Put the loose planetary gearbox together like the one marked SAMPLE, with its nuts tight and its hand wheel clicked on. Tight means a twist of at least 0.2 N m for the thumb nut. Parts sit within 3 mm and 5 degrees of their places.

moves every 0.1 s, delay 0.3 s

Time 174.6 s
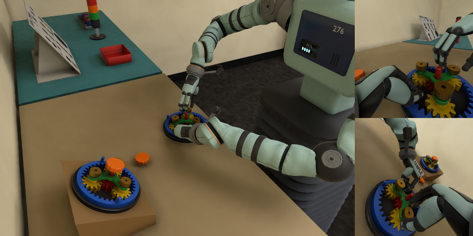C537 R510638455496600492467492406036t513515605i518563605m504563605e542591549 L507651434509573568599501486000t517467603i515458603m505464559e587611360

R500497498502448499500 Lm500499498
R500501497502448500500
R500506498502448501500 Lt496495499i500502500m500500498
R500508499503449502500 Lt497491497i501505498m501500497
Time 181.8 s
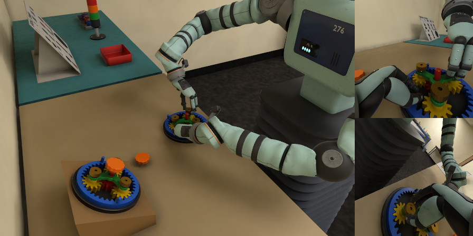C537 R510640455499600500562500421020t508526603i519560605m503558605e527589535 L507650434509572569599501486000t513469604i513451606m505464563e587610360

Rt503492501i499506500 Li498492501
Rt504493501i499503500m501503500 Lt486512500
R501499499501493500500i500499500
R504499499501474500500i500497500
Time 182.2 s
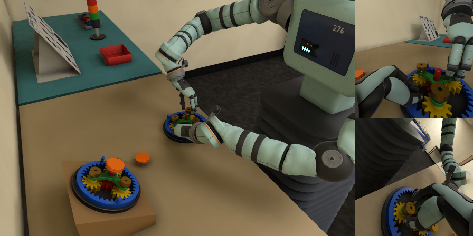C537 R510640455499600500561500421029t508521603i518564605m503561605e527588535 L507650434509572569599500486000t513469605i513451606m505464563e587610360

R505499500500458499500t501499500 L502508500i498493501
R503499499500453499500
R501499499501459500500t501504500i500496500m500496500
R501499500501478500500t501510500i500490500m500490500
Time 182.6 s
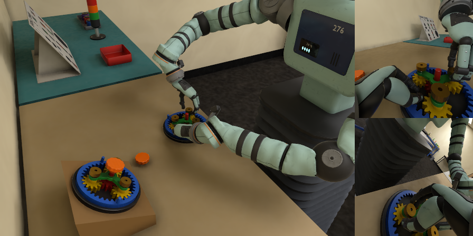C537 R511640455500600500585500447035t512516604i518564606m504563605e523589528 L507650434509572568599500486000t513469604i513451606m505464563e587610360

R501500500t501511500i500488500m500488500 Li498493500
Rt500504499i500496499m500498499 Li498494500
Rt501513496i500494497m500499498
Rt502523492i499488495m500496497
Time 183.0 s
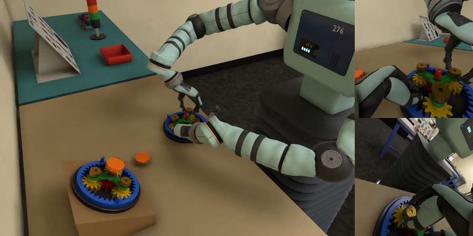C537 R511640455500600500598500482022t513521605i518555606m504555606e519588520 L507650434509572569599500486000t513470604i513450606m505463563e587610360

R501499499500504500500t503524491i499487495m500494497 Li499497501
R501498499500515500500t503525491i499486495m500494498 Li499498501
R501498498500527500500t502524491 Lt486510500
R501499498500537501500t502526490i499483494m500490497 Li499499500
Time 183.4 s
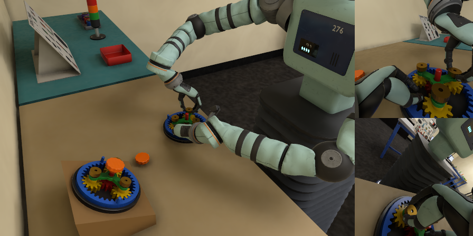C537 R511641455500600500598500480018t513524604i518554604m503555604e519588521 L506650434510572568599500486002t513470604i513449606m505463563e587610360

R500498497500539501500i499484494
R500499499500498500500t502522490i499486494m501490497 L500499499500500500500t494504500i500501500
Lt498501500i500503499
Rt500513494i500490496m500495499 L500501500t501498500
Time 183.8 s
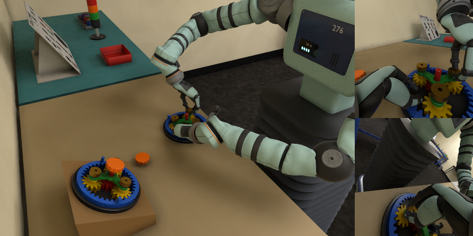C537 R511641455499600502577502436005t516532602i517545602m503553604e525588531 L507650433510573568599500486005t508474605i513448606m505463563e587610359

Ri500489496 Lt499497500
Rm500497500 Lt499496499i500501500
Rt499482508i500508504m500507504 Lt499495499
Rt500481508 L502500500t499497499
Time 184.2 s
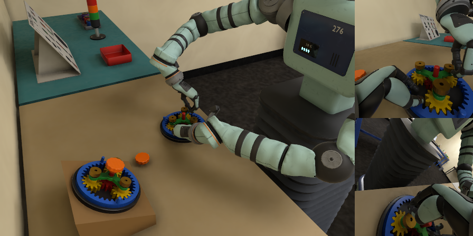C537 R511641455499600501586501449000t513545597i518543602m503544601e523588528 L506650433510573568599499486004t511474605i513451605m505463563e587610359

Rt500480508 Lt500498499
Rt501479506i501517505m500507501
R500498500t501479507m500506501 Lt499498500
R500497500i500509502 Lt499499500
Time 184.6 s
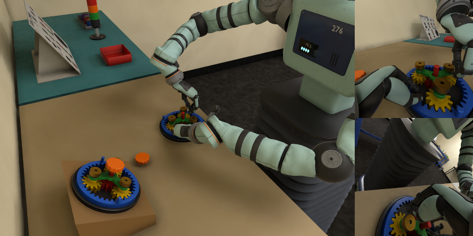C537 R511641455499600501586501449000t511546598i517537600m503547604e523588528 L506650433510573568599499486000t512471605i513451605m505463563e587610359

R500497499t501492502
R501495500 L501498500t499503500i500498500
R502491500t500495501 L501495500
R502488500 L502492500t499504500
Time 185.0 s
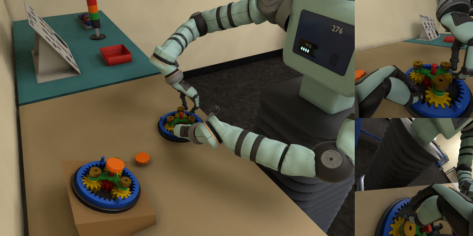C537 R511640455499600501586501449014t513527604i518553605m503553605e522588528 L506650433510573568599499486000t513468604i513452605m505463563e587610359

R502487500t499500500 L502491500t500502500
R502487500t500497499i500504500m500505500 L501491499
R501487500t500492499i500510500m500510500 L502492499
R501489500 L502493500
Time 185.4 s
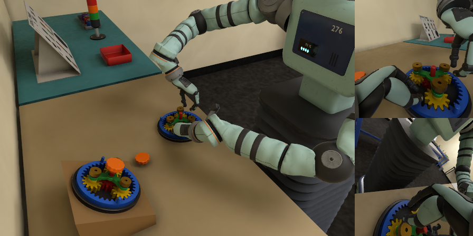C537 R511636455499600501586501449018t513523605i518554605m503553605e522585529 L506648433510573568599499486003t512472604i513450605m505463563e587609359

R501492499 L501495500
R501494499 L501496499
hold
hold
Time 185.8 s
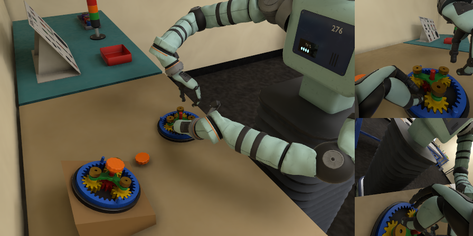C537 R511632455499600501586501449034t513516604i518563606m503563605e521583529 L506645433510573568599500486003t512472604i513450605m505463563e586609358

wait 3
R502498500
R503498500
hold
hold
L500498503500498500500t500498500i500501500
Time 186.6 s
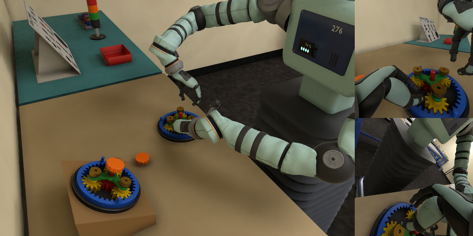C537 R511631456499600501586501449036t513515604i518564606m503563605e521582529 L506645433510573568599499486003t512472604i513450605m505463563e586608358

L498498505500495500500t501496499i501504499m500500499
L497498505500494500500t502486495i502514495m500500497
L497498505499494501500t500498499i500502499m500500499
L499498504499496501500t501490496i502509496m500500499
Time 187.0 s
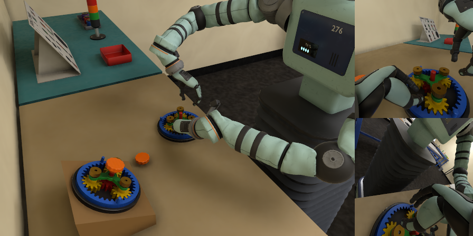C537 R511631456499600501586501449036t513515604i518564606m503563605e521582529 L506645434508573568599499489002t512471604i513450605m505463563e586609359

Lt502481491i503518490m500500497
Lt503476487i504523486
hold
Lt501503502i498496502m500500503
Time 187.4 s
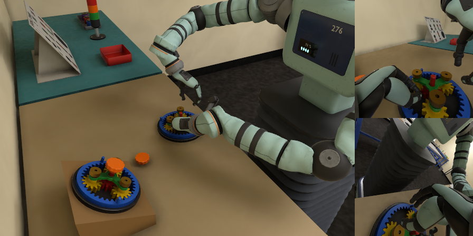C537 R511631456499600501586501449036t513515604i518564606m503563605e521582529 L504645436503573568600500495000t513466602i514456603m505463561e586610361

Lt504495499i500505498m500500502
Lt504508504i498493503m500500503
L500500499
L500502499
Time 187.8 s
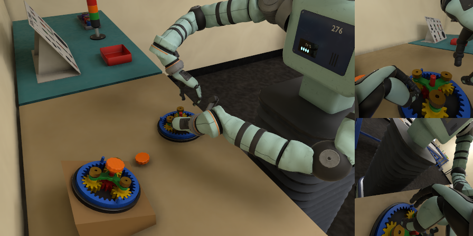C537 R511631455499600501586501449036t513515604i518564606m503563605e521582529 L504645436503573568600500496000t509464602i515457604m505464560e586610361

L501503499m500500501
L502504500
L501504501
L501504500
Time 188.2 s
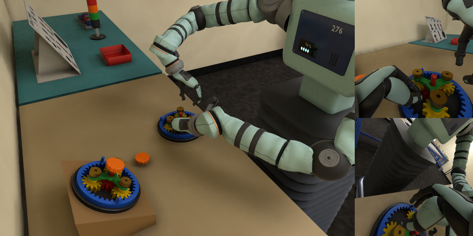C537 R511631456499600501586501449036t513515604i518564606m503563605e521582529 L504646436503573568600500496000t512469605i513452606m505464562e586611361

L501504500
L501503500
L501503500
L501504499
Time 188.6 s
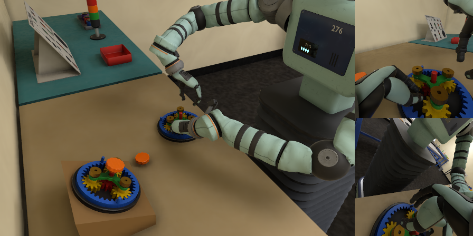C537 R511631456499600501586501449036t513515604i518564606m503563605e521582529 L504648436503573568600500496000t512470605i513452606m505464562e587611362

L501498500
hold
L501498500
hold
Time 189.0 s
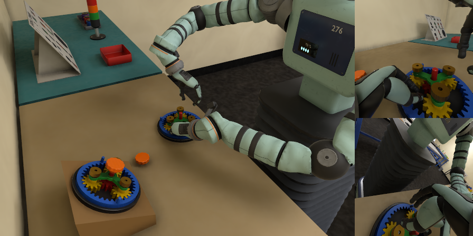C537 R511631456499600501586501449036t513515604i518564606m503563605e521582529 L503650436503573568600500496000t514470605i513452606m505464562e587611363

hold
hold
hold
L502500500
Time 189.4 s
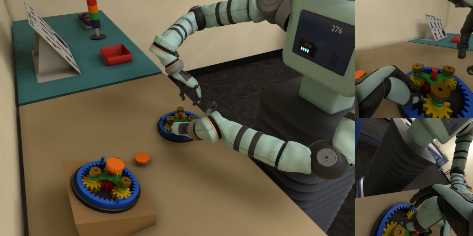C537 R511631456499600501586501449036t513515604i518564606m503563605e521582529 L503650436503573568600500496000t513470605i513452606m505464562e587611363

L502503500
L501505500
L501506500500500499500
L502507500t498500499
L502508500t497500499
Li499499500
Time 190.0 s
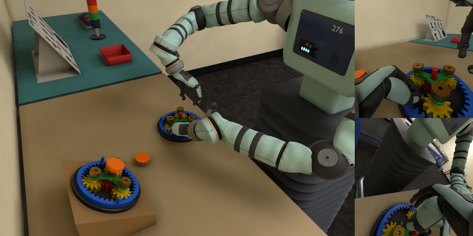C537 R512631455499600501586501449036t513515604i518564606m503563605e521582529 L503650436503573569600500496000t515470605i514452606m505464562e586611363

L502508501t496499500
hold
Li499498500
Lt495500500
R498499500499498499500
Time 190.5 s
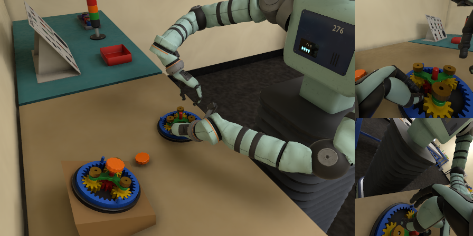C537 R512631456499600501586501449036t513515604i518564606m503563605e521582529 L503650436503572569600500496000t515470604i514453605m505464562e586611363

R494499500498495497500 L502509500t494500499i498498500m501500500
R489500500497490495500
R483503500496485492500 Lt493500500
R483508500497486492500 Lt498495499i501504499m500500499
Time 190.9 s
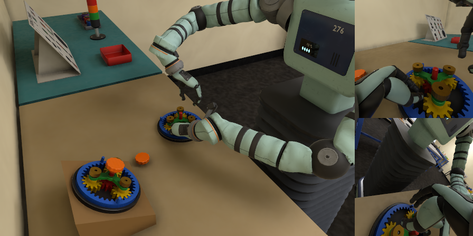C537 R511631455501600500588499452036t513515604i518564606m503563605e521583528 L503650436503572569600500496000t515469604i514452605m505463563e586611363

R488513500498490495500 Lt500486495i503513495m500500497
R494513500499495498500 Lt501477490i504521490
R498509501 Lt501481491m500500497
R500507501 Lt500485493i502513493m501500497
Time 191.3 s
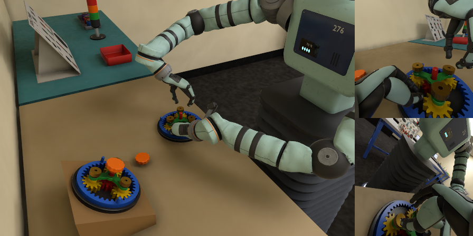C537 R505634456512599496594488469036t513515604i518564606m503563605e518584521 L503650436503573569600500495000t515468604i514453605m505463562e586611363

R500509500 Lt498506502i499495502m501500502
R500508500 Lt497506502m501501503
Lm501501504
L502509500t497505501i499496502
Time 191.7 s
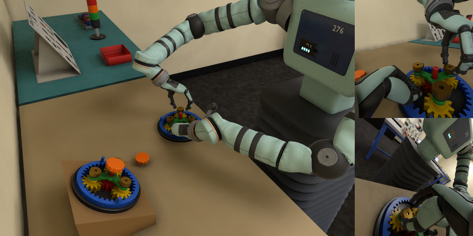C537 R504639456513599496595486471036t513515604i518564606m503563605e518587518 L503651436502573568600501496000t515464603i514456603m505463560e586612363

Lt496506501i499495502
Lt496507501
Lt495507502i498493502
R499499499
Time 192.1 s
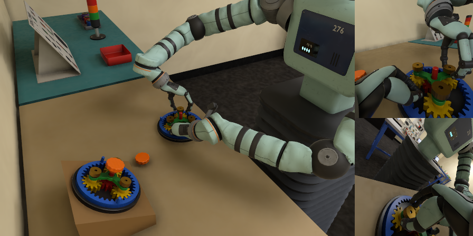C537 R504640456513599496595487471036t513515604i518564606m503563605e518588517 L503650436502573568600501496000t515466604i514455604m505464563e586612363

R498499499 Lt494507502i498492502m500499501
Li498491502
Lt494509501m500499500
Lt493509502i498490503
L502509500t493510502
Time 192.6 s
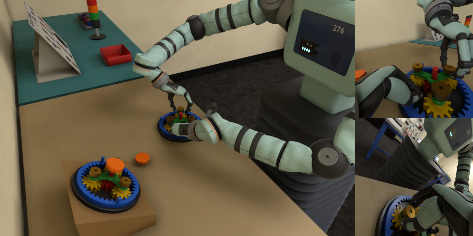C537 R504640456513599496595487471036t513515604i518564606m503563605e518588517 L503650436503573569600501496000t515467604i514455604m505464563e586611363

R499499500500503500500 Lt492510502i497489503
R500499500501520502500 L502509501i498488502
R501498500502538503500 Lt491511501i497487502
R501493502502547503500 L502509501i497486502
R501489502502548503500 Lm501500500
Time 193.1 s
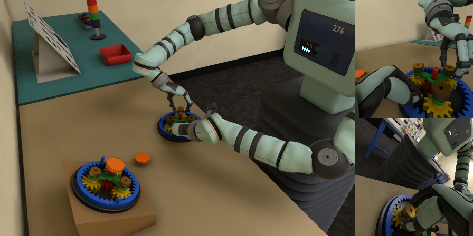C537 R503640455512599495593487465036t513515604i518564606m503563605e518588517 L503650436503572569600500496000t515468604i514456605m505463563e586611363

R501491501502548502500 Lt491511501i498487502
R500496499502549502500 Lt490511502i497487503m500500499
R500499499502549501500
R501501499502548500500 Lt490511502
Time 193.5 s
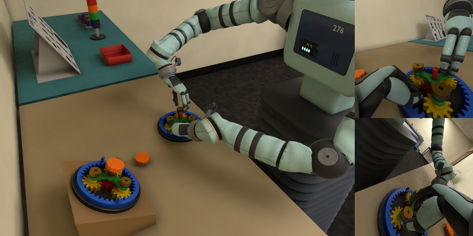C537 R503637456502600495542495409036t513515604i518564606m503563605e529586538 L503650436503573569600500496000t514469604i513452605m506463563e586611363

R502506499503547500500e510503509 Lt490512501
R501509499503544500500t500503500i500497500m500498500e511520502
R499506499501528500500t500508500i500491500m500492500e507518499
R499502499499511500500t500512500i500488500m500488500e503507500 Lt490512501
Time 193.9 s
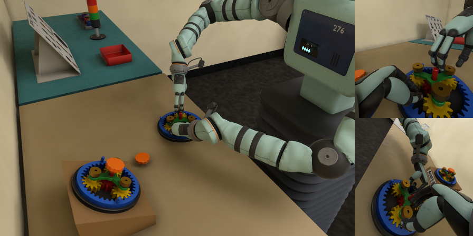C537 R503639456500600500470500405036t513515604i518564606m503563605e534582546 L503650436503572569600500496000t514468604i513452606m505463562e586611363

R500501499t500502500i500498499m500499500 L502509500t490512501
R500500500500500501500t501511498i499493498m500498499 Li498488501
Rt502521492i499487495m500496497 Lt489512501
R500499500500502500500t503527490i499482494m500492497 Lm500501501
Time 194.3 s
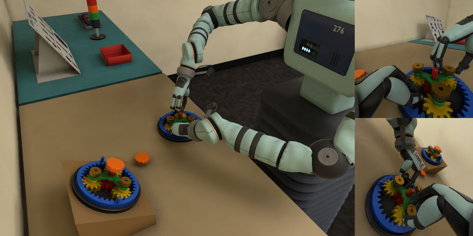C537 R503641456500600501447501415022t513521605i518556606m503556605e536587546 L503650436503572569600500496000t513469604i513452606m505463562e586611363

R500499500500512500500 Lt489513501
R499499499501524500500i499483494m501491497
R499500500501534500500t501520492i499485495m501491497
R499500501500539500500t502517494i498489496m501492497 Li498492502m500500499
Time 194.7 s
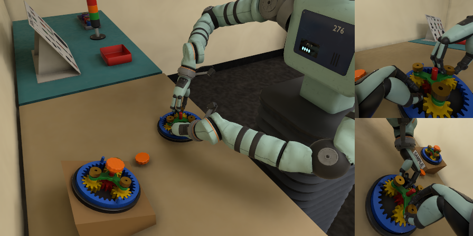C537 R503641456500600501440500420015t514527603i518553605m503555604e537589546 L504650436503572569600500496000t513469604i513449605m505464563e586611363

R498499501500534501500t502514495i498493497 L501509500i498493502
R497499501500526501500t502509497i499496498m500494498 Lt490510501i498496501
R499499500500515500500t498499501i500502501m501498500 Lt494502500i499502500
R500498501t497493502i501506502m500501500 Lt494499499i499503499
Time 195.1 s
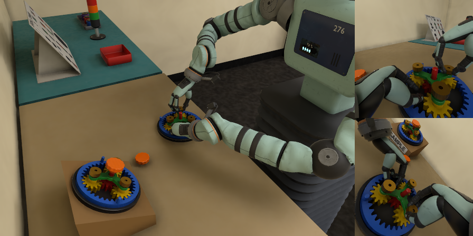C537 R503641456500600501408500460007t514532602i518547603m503556605e538600539 L504650436503572569600500496009t512475605i513445607m505464563e586611363

R500500500500499500500t496490502i501509502m501502500 L500500502500500500500t496496499i500505499
Rt498489501i501510501m500505500 Lt496494499i500505499
R501499500t500488501i500511501m500508500 L500500501t497494499
Rm500506500 Lt498493498i500502499
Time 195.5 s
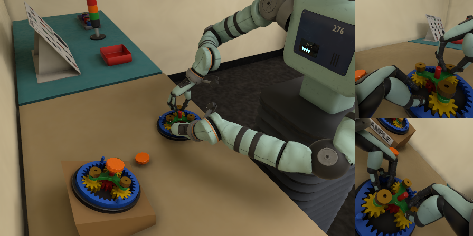C537 R503641456500600501404500473012t513529603i519550604m503557605e538603536 L503650436504572569600499496009t513477606i512446607m505464562e586611363

Ri499505500m500502500 Lt498493498
Ri499502500 Lt498494498
hold
R501498500t500499500
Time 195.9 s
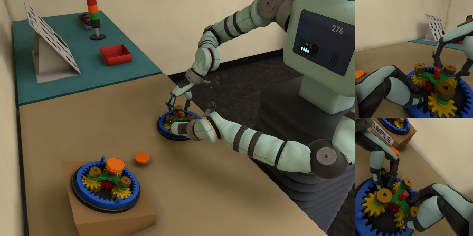C537 R503641456500600500404500472033t512517604i519562605m503564605e538603537 L503650436504572569600499495002t512472605i513452606m505464562e586611363

R502497500
R502496499 L502499499t499500500i500498500
R501493499 L502497499t499501500
R501490500 L501495500t499502500
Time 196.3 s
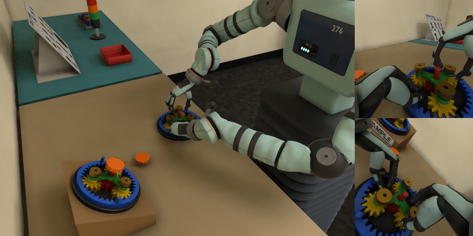C537 R503641456500600500404500471035t513516604i518563605m503564605e538603537 L503650436504572569600499495000t512468604i513452605m505464562e586611363

R501488501 L501492500t501503500
R500486501 L501491500
R501487500 L501491500
R502489499 L502492500t501501501
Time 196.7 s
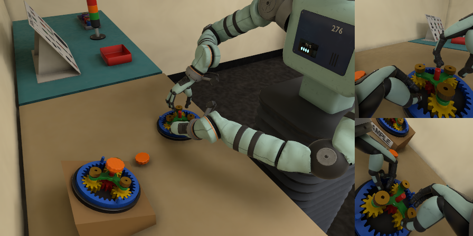C537 R502637456500600500404500471035t512516604i518563605m503564605e537602537 L503648436504572569600499496000t511470604i513450605m505464562e586611362

R501491499 L502494499
R501493499 L501495499
hold
hold
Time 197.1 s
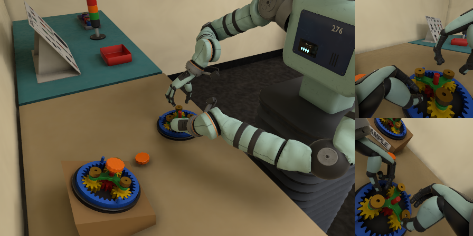C537 R502633457500600500404500471035t512516604i518563605m503564605e536600537 L503646436504572569600499496002t512472605i513450605m505464562e586610362

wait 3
R503498499
hold
R503498500
R502498500
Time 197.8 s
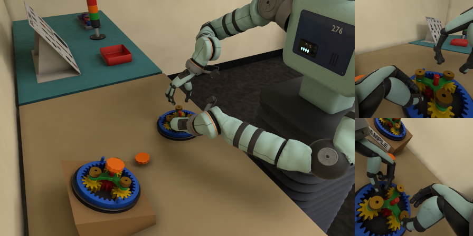C537 R503632456500600500404500471035t512516604i518563605m503564605e535600536 L503645436504572569600499496002t513471605i513450605m505464562e586610361

hold
Lt500498500i500501500
L502499501500499500500t500494499i500504499
L502498502499497500500t500499500i500501500
L503498503499496501500
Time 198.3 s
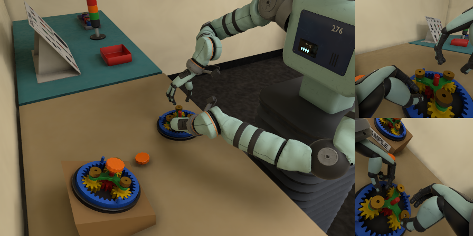C537 R503632456500600500404500471035t512516604i518563605m503564605e536600537 L503645436504572569600499496002t513471605i513450605m505464562e586610361

L503499504500497501500i500499501
L503498503500498500500t500501500
hold
Li500501500
